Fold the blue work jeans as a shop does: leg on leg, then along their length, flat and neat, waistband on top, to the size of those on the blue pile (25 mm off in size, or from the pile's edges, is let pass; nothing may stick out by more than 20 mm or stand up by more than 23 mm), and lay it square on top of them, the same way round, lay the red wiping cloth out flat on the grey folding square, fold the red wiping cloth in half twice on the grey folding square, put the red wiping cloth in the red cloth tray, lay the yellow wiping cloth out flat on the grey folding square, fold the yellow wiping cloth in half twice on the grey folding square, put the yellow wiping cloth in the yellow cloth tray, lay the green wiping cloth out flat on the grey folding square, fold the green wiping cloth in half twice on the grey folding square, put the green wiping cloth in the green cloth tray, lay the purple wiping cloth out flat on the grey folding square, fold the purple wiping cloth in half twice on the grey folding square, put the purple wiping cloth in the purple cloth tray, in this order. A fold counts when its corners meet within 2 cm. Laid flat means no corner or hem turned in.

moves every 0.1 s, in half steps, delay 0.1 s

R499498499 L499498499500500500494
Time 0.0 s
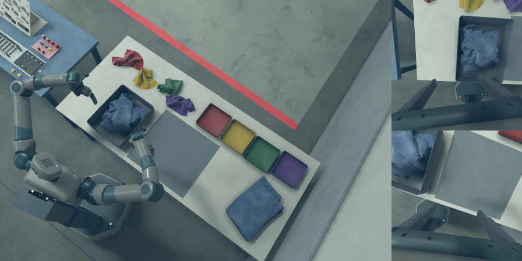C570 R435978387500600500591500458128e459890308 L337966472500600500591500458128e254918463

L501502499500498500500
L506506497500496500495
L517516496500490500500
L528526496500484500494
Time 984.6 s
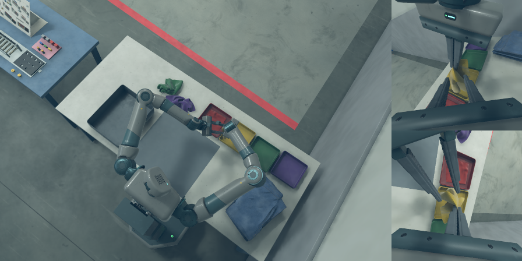C570 R583982430520593532550463578002e597900330 L569984430581559508498517401044e438921455

hold
L501502499
L499500499500500500486
L499498499
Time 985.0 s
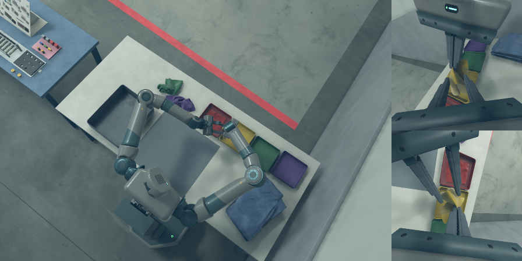C570 R583982430520593532550463578002e597900330 L571985430582557505495516401044e439924455

hold
L500498497
L500498497
hold
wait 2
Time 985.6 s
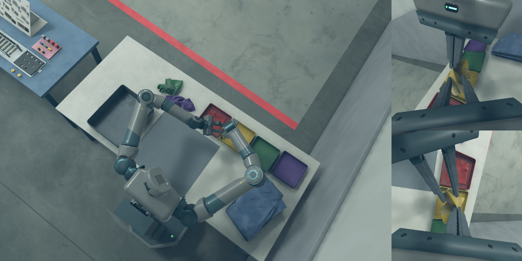C570 R583982430520593532550463578002e597900330 L572985430582557505495516401030e439924455

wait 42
L499498499500502500490
L499498499500502500490
L499498499501500499490
L499498499501500499495
hold
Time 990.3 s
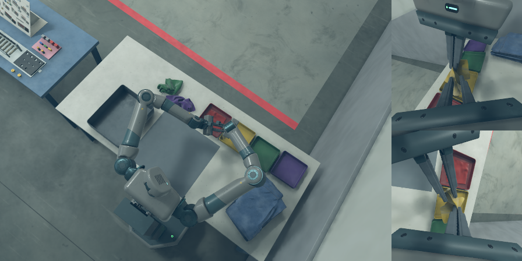C570 R583982430520593532550463578003e597900330 L572985430582557504494516401018e439924455

hold
L499498499500500500493
L499498499500500500493
L497498497500500500495
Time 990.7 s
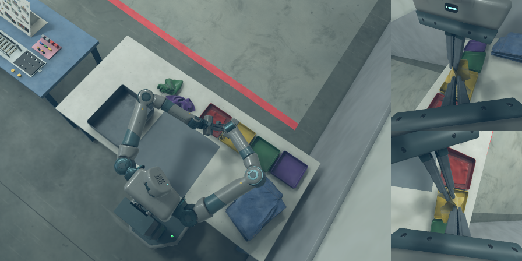C570 R583982430520593532550463578003e597900330 L572985430582557505494516401006e439924455

hold
hold
hold
hold
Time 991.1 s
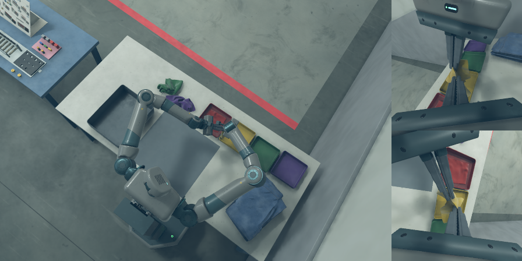C570 R583982430520593532550463578003e597900330 L572985430582557505494516401003e439924455

hold
hold
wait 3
R499498499500500500506
hold
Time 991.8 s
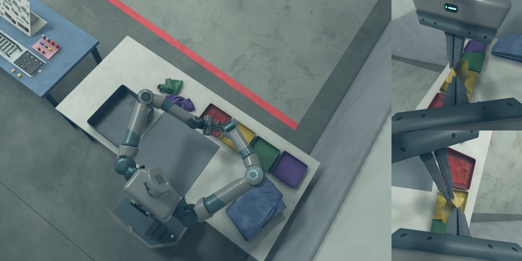C570 R583982430520593532550463578003e597900330 L571985430582557505494516401003e439924455

hold
hold
hold
hold
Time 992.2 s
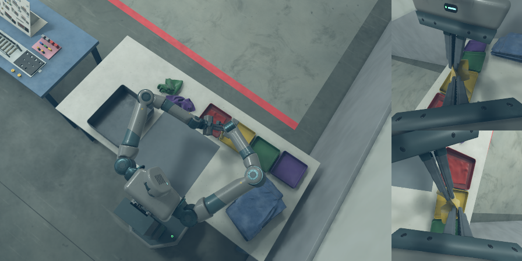C570 R583982430520593532550463578007e597900330 L571985430582557504494516401003e439924455

hold
hold
hold
hold
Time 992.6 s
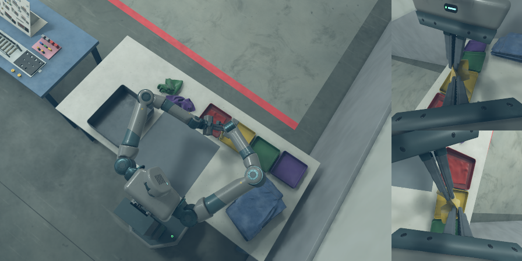C570 R583982430520593532550463578007e597900330 L571985430582557504494516401003e439924455

hold
hold
hold
hold
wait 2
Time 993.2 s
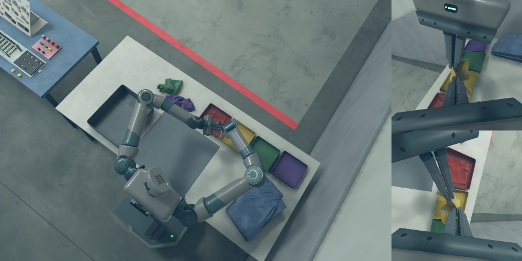C570 R583982430520593532550463578007e597900330 L571985430582557504494516401003e439924455

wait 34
R498496496500500500506
hold
R501494496500500500513 L497498500
R501494496
R505488491500500500504 L497496500500500503500
R512480487 L500494500499498507500
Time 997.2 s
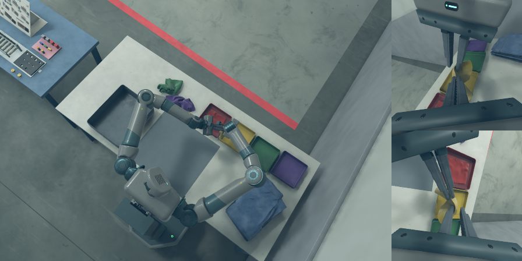C570 R583982430520593532550463578020e597900330 L571985430582557504494516401003e439924455

R523470475500500500504 L500492500501498514500e529440480
R534462466 L500492500501496523500
R542464457 L501490501503496527500
R546474453 L500492503501494531500
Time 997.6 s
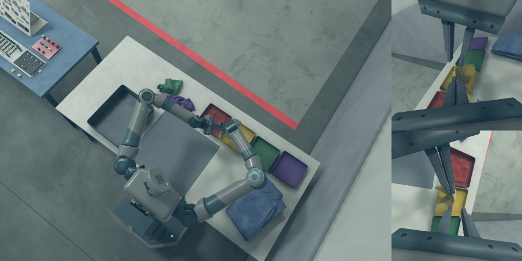C570 R586978427520593531550463578029e598899326 L572985431579561505494515401003e441917453

R549486450500500500504e522504447 L499492504502494534500
R551496444 L500492506500494535500
R552504437 L500492506500494538500
R553510427 L499492504499494543500e566464455
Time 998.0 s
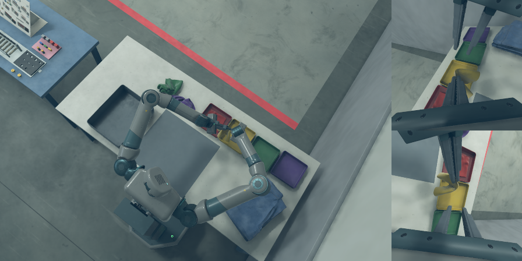C570 R594975420519593532550463578033e602898317 L572984432567574508495515401003e449903446

R555514422500500500503 L499492504498494544500
R556518421 L497492503498494547500
R555518422e526524424 L497492503498494544500
R553518424 L497492503499496543500
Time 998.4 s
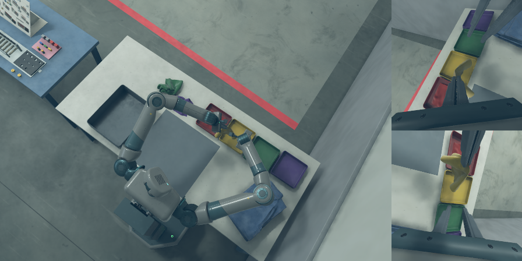C570 R603977408519593532550463578036e607901304 L572983433548587509494514401003e459898439

R548516430499500499503 L496492504497496538500
R541516437 L496492504499496534500
R532514450 L494494503498496528500
R522510464 L496496502500496521500
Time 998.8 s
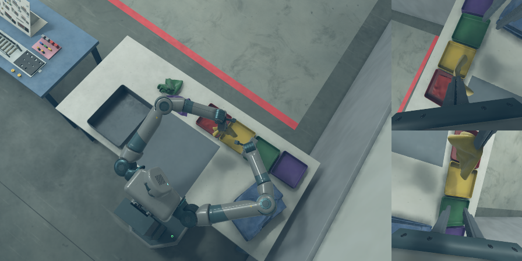C570 R611980397519593532550463578039e611905292 L572982434528596509494512401003e470900433

R513506477 L497496500501498514500
R505502486
R501500493500500500505
R498498496
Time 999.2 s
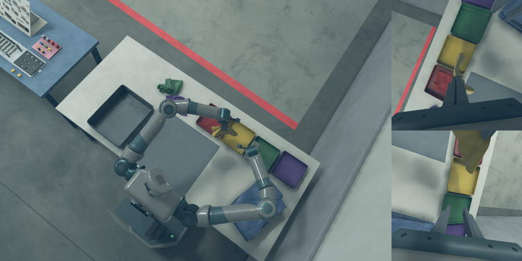C570 R614982393519593532549463579039e612907288 L573982434518598510494511401003e475901429

hold
R497496500500500500497
hold
hold
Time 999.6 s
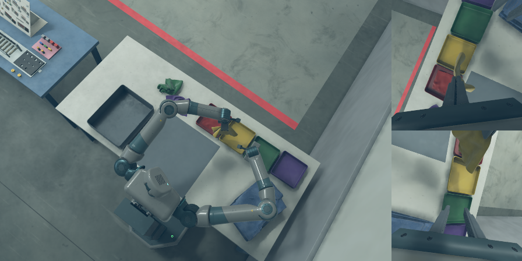C570 R614982392519593532550463579044e612908287 L572982434518598510494511401003e476901429

hold
R496498499
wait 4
L496496502
hold
R494496500
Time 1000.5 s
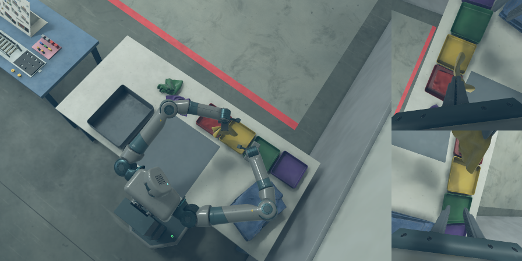C570 R614982392519593532550463579041e612908287 L572982434518598510494511401003e476901429

hold
L496498499
hold
hold
R499498499 B500499500
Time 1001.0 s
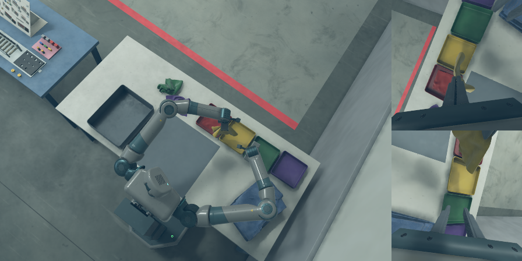C570 R614982392519593532550463579041e612907287 L572981434518598510494511401003e476901429

B501492500
R499498499 B503479500
B504464501
B505453501
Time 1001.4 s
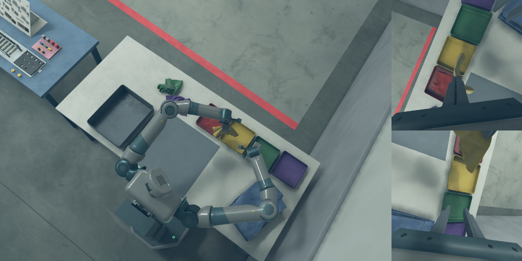C570 R618981391520593531549463579041e615908285 L576981432519598509494511401003e479901428

B506446500
B507445500
B506449500
B505458500
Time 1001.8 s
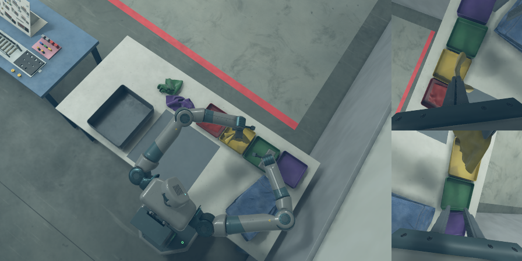C570 R639982379519593532550463579041e634908275 L597982420517598510494511401003e498901417

B503471500
B502486500
hold
L492496503499500499500
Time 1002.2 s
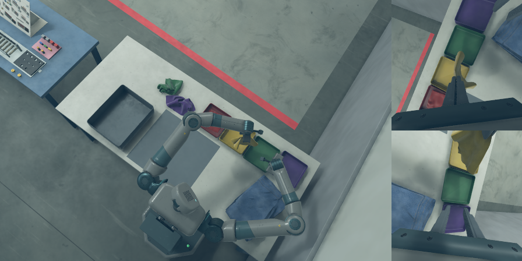C570 R648982374519593532550463579041e645907269 L606982416518598510494511401003e508901411

hold
hold
L504500493
hold
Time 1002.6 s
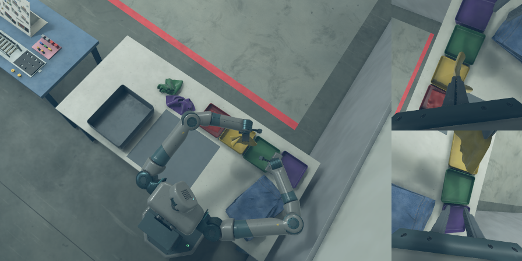C570 R647982374519593532549463579041e645907269 L605981416518598509494511401003e508901411

hold
hold
hold
hold
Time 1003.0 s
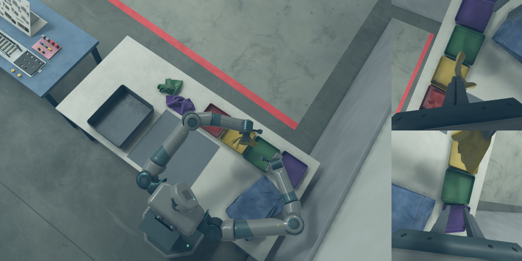C570 R647982374519593532549463579041e645907269 L605982416518598510494511401003e509901411

hold
hold
hold
hold
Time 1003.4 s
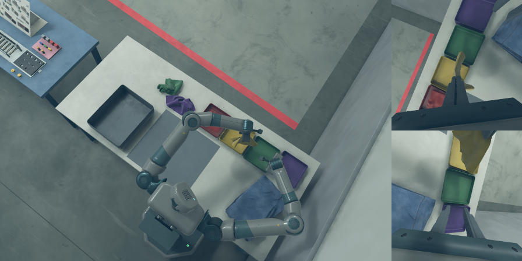C570 R648982374519593532549463579041e645908269 L606982416518598510494511401003e509901411

hold
hold
L496498507500498500500
L494500516501496499500
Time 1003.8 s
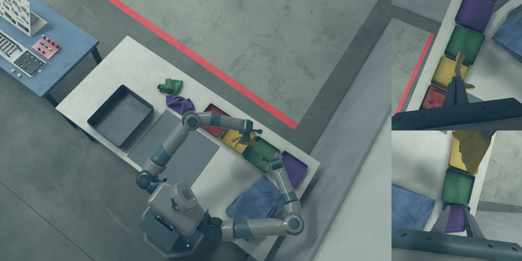C570 R647982374519593532549463579041e645908269 L605982416518598509494511401003e509901411

L493504531503492500500
L489508547506488500500
L486510563507484501500
L484514574507480501500
